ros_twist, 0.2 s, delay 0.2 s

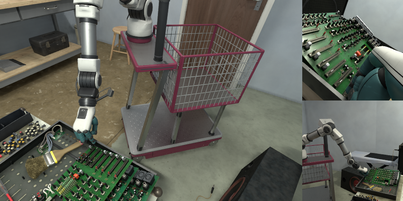R 599 531 59, -12 18 -98, 50 86 10, 0, tips 21 44 80, 18 48 125, 6 44 74, -10 40 66. Camera 538 994 628, -26 -73 -63, -96 28 7

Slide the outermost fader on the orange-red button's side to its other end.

twist: {linear: {x: 0.000, y: -0.005, z: -0.011}, angular: {x: 0.00, y: 0.00, z: 0.00}}
gripper: {position: 0.000}
thumb: {thumb_x: 0.000, thumb_y: 0.000, thumb_z: 0.000}
index: {index_x: 0.000, index_y: 0.000, index_z: 0.000}
middle: {middle_x: 0.000, middle_y: 0.000, middle_z: 0.000}
ring: {ring_x: 0.000, ring_y: 0.000, ring_z: 0.000}
